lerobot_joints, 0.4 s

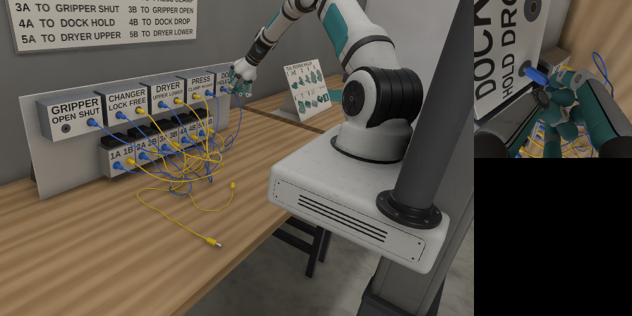R joints 38 52 69 -146 -43 -22, 713 -393 228, 50 9 -86, -70 63 -34, 27, tips 0 29 98, 7 -3 144, 16 22 108, -6 6 145, 15 5 119. Torso joints 784. Base. Camera -81 675 593, 51 -74 -45, -80 -60 9
{"j1.pos": 38.3, "j2.pos": 51.9, "j3.pos": 68.6, "j4.pos": -146.5, "j5.pos": -43.3, "j6.pos": -22.1, "grip.pos": 17, "thumb_x.pos": 0.0, "thumb_y.pos": 28.6, "thumb_z.pos": 98.1, "index_x.pos": 7.3, "index_y.pos": -3.3, "index_z.pos": 144.4, "middle_x.pos": 15.7, "middle_y.pos": 22.1, "middle_z.pos": 108.0, "ring_x.pos": -6.3, "ring_y.pos": 6.3, "ring_z.pos": 144.7, "little_x.pos": 14.7, "little_y.pos": 4.7, "little_z.pos": 118.7, "t1.pos": 784.1, "forward.pos": 0.0, "left.pos": 0.0, "turn_left.pos": 0.0}

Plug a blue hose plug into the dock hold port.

{"j1.pos": 37.7, "j2.pos": 53.2, "j3.pos": 66.2, "j4.pos": -147.3, "j5.pos": -43.9, "j6.pos": -20.7, "grip.pos": 8, "thumb_x.pos": 0.0, "thumb_y.pos": 27.9, "thumb_z.pos": 100.4, "index_x.pos": -2.6, "index_y.pos": 0.8, "index_z.pos": 138.3, "middle_x.pos": 15.6, "middle_y.pos": 22.2, "middle_z.pos": 108.2, "ring_x.pos": 1.4, "ring_y.pos": -1.9, "ring_z.pos": 138.4, "little_x.pos": 15.9, "little_y.pos": 4.8, "little_z.pos": 117.0, "t1.pos": 784.1, "forward.pos": -0.1, "left.pos": 0.0, "turn_left.pos": 0.0}
